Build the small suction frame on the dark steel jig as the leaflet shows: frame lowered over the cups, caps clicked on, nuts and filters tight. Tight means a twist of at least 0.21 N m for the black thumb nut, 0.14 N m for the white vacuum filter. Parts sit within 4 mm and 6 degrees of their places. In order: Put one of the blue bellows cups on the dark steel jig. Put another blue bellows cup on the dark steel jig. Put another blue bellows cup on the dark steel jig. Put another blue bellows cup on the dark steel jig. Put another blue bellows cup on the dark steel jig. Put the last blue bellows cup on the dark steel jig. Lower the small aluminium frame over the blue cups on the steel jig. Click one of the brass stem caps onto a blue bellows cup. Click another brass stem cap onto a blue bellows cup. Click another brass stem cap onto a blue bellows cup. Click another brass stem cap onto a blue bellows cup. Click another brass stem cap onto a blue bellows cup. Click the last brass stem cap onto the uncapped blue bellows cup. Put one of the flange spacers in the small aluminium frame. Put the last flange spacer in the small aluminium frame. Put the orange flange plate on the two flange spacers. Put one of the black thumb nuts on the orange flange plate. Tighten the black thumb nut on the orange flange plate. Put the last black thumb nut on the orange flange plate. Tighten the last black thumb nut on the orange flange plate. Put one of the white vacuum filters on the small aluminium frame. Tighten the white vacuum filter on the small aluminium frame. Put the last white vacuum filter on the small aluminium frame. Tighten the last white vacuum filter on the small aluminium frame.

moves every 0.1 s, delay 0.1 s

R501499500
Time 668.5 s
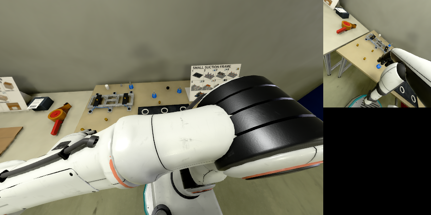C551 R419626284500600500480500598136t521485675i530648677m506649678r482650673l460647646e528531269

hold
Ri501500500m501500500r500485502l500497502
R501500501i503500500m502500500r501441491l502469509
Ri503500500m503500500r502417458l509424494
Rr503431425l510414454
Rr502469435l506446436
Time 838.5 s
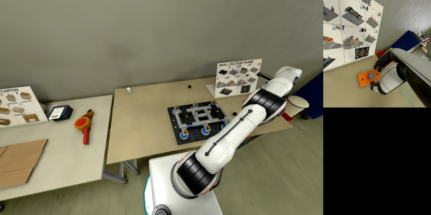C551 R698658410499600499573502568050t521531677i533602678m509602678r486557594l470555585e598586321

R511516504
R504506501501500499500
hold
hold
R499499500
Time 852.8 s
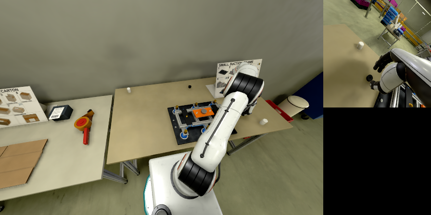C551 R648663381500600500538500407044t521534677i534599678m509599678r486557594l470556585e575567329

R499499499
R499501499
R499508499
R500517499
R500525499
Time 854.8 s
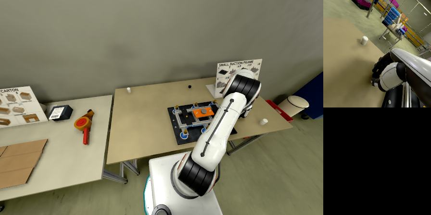C551 R648672381500600500541500409021t522544676i534585678m509588678r486557589l470556579e575569330

R478458496500486500500t501511497i499492498m500494498r500501496l500501497
R466458494500484500500t501513497r499501496l500501497
R459465492500484500500r499501496l500501497
R453474492499484500500r499501496l500501497
R450482492499486500500l500501497
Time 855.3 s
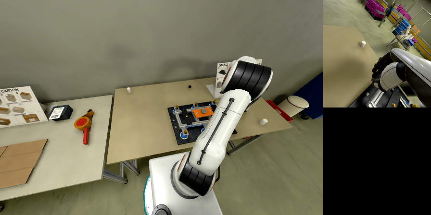C551 R633654378501600501564500423020t521544676i534584678m509588678r486557583l470558575e562551319

R451485492499486500500r500502498
R452484491499486501500
R451485492500487501500
R449487493500487501500r499502499l500501500
R449488493499486501500
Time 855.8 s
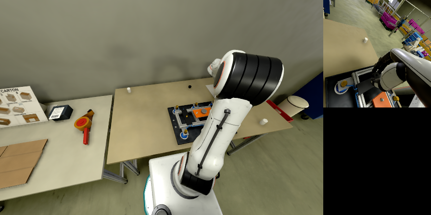C551 R603645374501600501584499445020t521544676i534584678m509588678r486560580l469559572e543536299

R452490493499486501500
R465497493499488501500
R480504494500492502500
R492504497500496502500
hold
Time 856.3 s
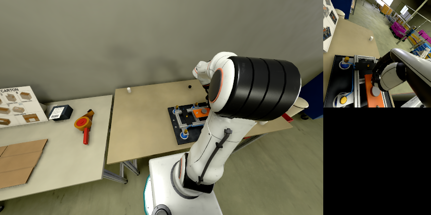C551 R587644371501600501592499462020t521544676i534584678m509588678r485561580l469560572e537533288

hold
hold
R501502499
R501504499
R501508499
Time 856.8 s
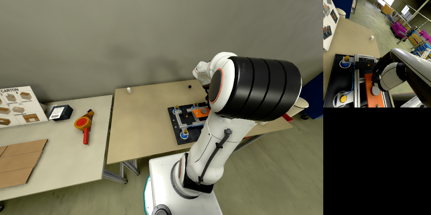C551 R587645371500600500592500462020t521544676i534584678m509588678r485561580l469560572e537533289

R501510499500502500500
R501507499500514500500
R501502500500527500500
R501501499500540500500t503512497r500501499
R501500499500549500500
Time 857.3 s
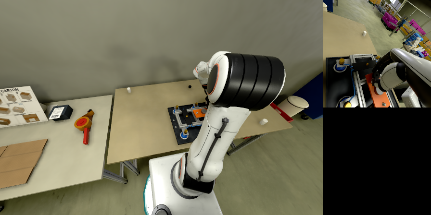C551 R587648371500600501578500437020t520544676i534584678m509588678r485561580l469560572e539535296

R501500499500553501500
R501500499500554501500
R501499498500554501500
R501499498500550501500
R501499499500531501500
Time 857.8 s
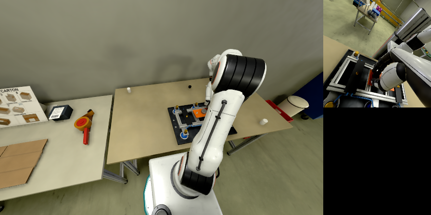C551 R588648370501600500481500402020t521544676i534584678m509588678r485561580l469560572e552545315

R501499499500511501500
hold
hold
R500499499501502500500t502506499i499497499m500497499
R500499499500503500500t500499500i500499500m500499500
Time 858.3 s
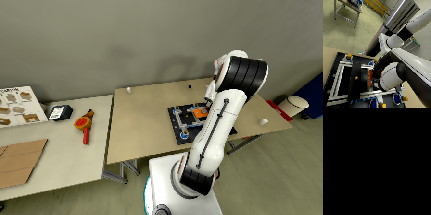C551 R588648370500600500471500404020t521544676i534584678m509588678r485561580l469560572e554546315

R500499499500502500500i500501500m500501500
R500499500500498500500t500499500i500502500m500502500
R500499500500480500500t500498500i500503500m500502500
R499499500500462500500t500497500i500503500m500503500
R498498499500454500500t501495500i500509500m500506500r500497504l501497503
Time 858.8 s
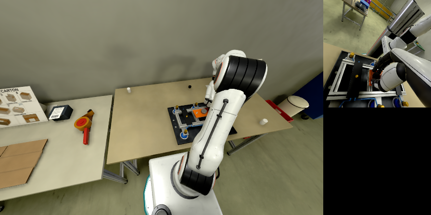C551 R588648370500600500497500400027t520541677i534587679m509591678r485561580l469560572e550544314

R498498499500452500500t501497500r500496505l500498504
R498498499500452499500i499506500m500503500r500497509l501497508
R498498499500453499500r500499507l501499505
R498498499500452499500m500499500r500499505
R499498499501456499500t500504500i500495500m500497500r500500505l501499505
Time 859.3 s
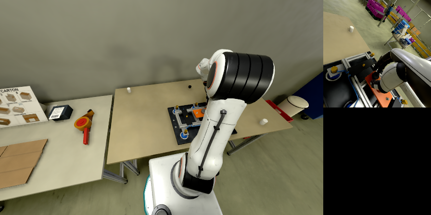C551 R587648370500600500571500430037t521538677i533595678m509596678r486557589l469556580e541537302

R499498499501473500500t500506500i500493500m500494500
R499498499500491500500i500493500m500494500
R499499500500499499500t500505500i500493500m500494500r500500501
Rt500499500i500493500m500494500
Ri500498500m500498500
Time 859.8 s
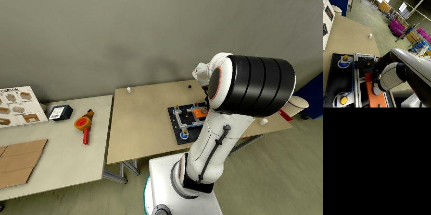C551 R587647370500600500590500457024t521543677i534587679m509589679r486557594l470555585e538533291

Rt501505498i499496498m500498498r500500499l500500499
Rt501511497i499495497m499496497r500500496l501501497
R500500500500503500500t501514497i499493497m499494497l501501496
R500499500500520500500r500500496l501501496
R501498500500538500500i499493498r500500496l501501496
R501499500500546500500r500501496
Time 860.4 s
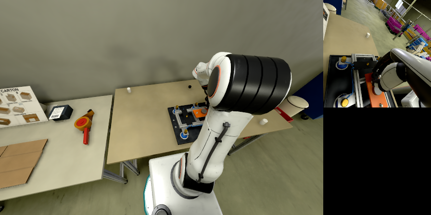C551 R587647370500600500584500446021t521544676i534586678m508587677r486557590l470556581e539534295

R501499500500548500500r500501496l500501497
R501499499500548501500r500501496l500501497
R501499499500548501500
R501499499500548501500r500501496l500501497
R501499499500544501500t501509498i499495499m500496499r500501498
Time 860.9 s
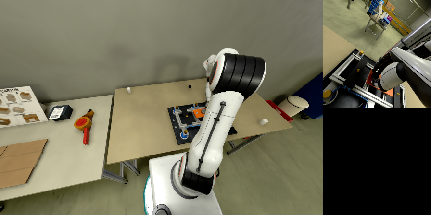C551 R587647370501600500501500400021t521545676i534586678m508587678r486558583l470558575e550544314

R500499499501529501500t500503499i500498499m500499499r500500501l500500501
R500499499501509501500t500499500i500501500m500501500
R499499499501483500500t500498500i500501500
R499499499500463500500t500498500i500502500m500502500
R498499499500453500500t500497500i500502500m500502500
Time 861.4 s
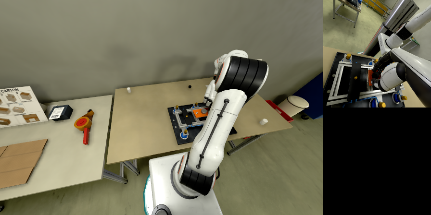C551 R587647370500600500477500403024t520543677i535587678m508589678r486558584l469558576e552545315

R499499500500452500500t500495500i500507500m500506500r500499502l501499501
R499498499500452499500t501496500i499507500r500500504l500499502
R500498499500452499500i499505500r500500505l500500504
R499499499500452499500r499501505l500500504
R499499499500455499500t500504500i500496500m501497500r500499506l501498507
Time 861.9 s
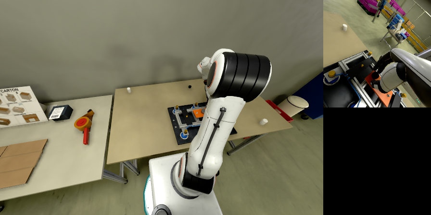C551 R587647370499600500569500428036t521538677i534595678m508595678r486558588l469557579e540536298

R499498498500471499500t500505500i500494500m501495500l501498505
R499498498501488499500t500505500i500494500m500495500
Rt500504500i500494500m500495500
R500499500t500504500i500494500m500495500
R500499500500500500500t500501500i500499499m500499500
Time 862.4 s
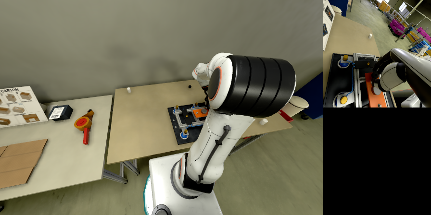C551 R587647370500600500590500457024t521543677i534589679m509589678r486557593l470555584e538533290

Rt501504499i499497499m500498499l500500499
Rt501509498i499495498m500496498r500501496l500501497
Rt501512497i499492498m500494498r500500496l501501496
R500499499500503500500r500500496l501501496
R501500500500520500500t501512497i499492498m499493498r500500496l501501496
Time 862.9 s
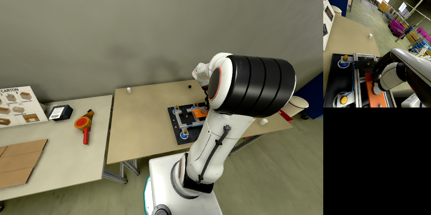C551 R587647370500600500590500457022t521545677i534588678m509588678r486557590l470556581e538533290

R501500500500538500500r499500496
R501500500500546500500r499501496l500501497
R500500500500548501500t503512496r500501496l500501497
R500500500500548501500
R501501500500548501500t503512497i498493498m500494497r500501496l500501497
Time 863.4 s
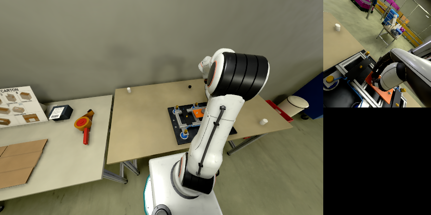C551 R587647370501600501537500407021t520545676i534587678m508587678r486558584l470558576e543539306

R501500500500547501500
R500500499500544501500t502509498i499495498m500496498
R500500499500530501500t501503499i500498499m500498499r500500501l500500501
R500499499501510501500t500499500i501500500m500500501r500500502l500499502
R499500499501483501500i500501500m500501500
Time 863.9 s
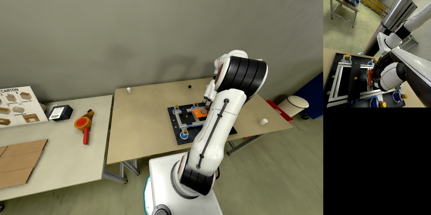C551 R587647370501600499467500406023t520544676i535588678m509588678r486558582l469559575e554546315

R499500499501461501500t500498500i500502500m500502500r500500501
R499500500500452500500t500498500i499503500m500503500l501500500
R499499500500451499500t500494500i499507500m500507500r500499502l501500501
R499499499500451499500t500496500r500499506l500500502
R499498498500451499500t501497500i500504500m500503500l500499502
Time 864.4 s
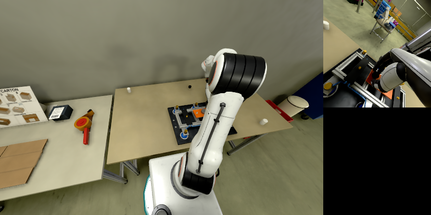C551 R587648371500600500540501408033t520539676i534593678m509594678r486557584l469558576e546541310

R499498498500451499500r500500506l501497505
R499498498500455499500i500499500r499501504l501497505
R499499498500472499500r500500503l501498504
R499499499r500500503l500500503
hold
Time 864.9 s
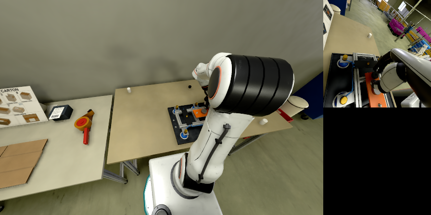C551 R586648370500600500590500457036t521538676i534595678m509595678r486557592l470555582e538533292

Rt500502500i500496500m500497500l500501502
Rt500504500i500494500m500495500
Rt500504500i500494500m500495500
Rt500504501i500494500m500495500
Rt500503501i500498500m500495500
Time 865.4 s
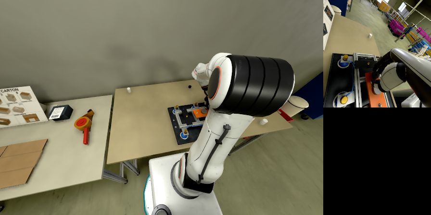C551 R586648370500600500590500457026t521542677i534589679m509590678r486557594l470556584e538533291

Rt500504500m500494500
Rt500506499m500500499
Rt500504499i499496499m500498499
Rt500508498i499493498m500495498r500500498l501500498
Rt501511497i499491498m500492498r500500496l501501496
R500500499500503500500t501509497i499493498m500494497r500500496
R500499500500520500500t501510497m500494497r500500496l501501496
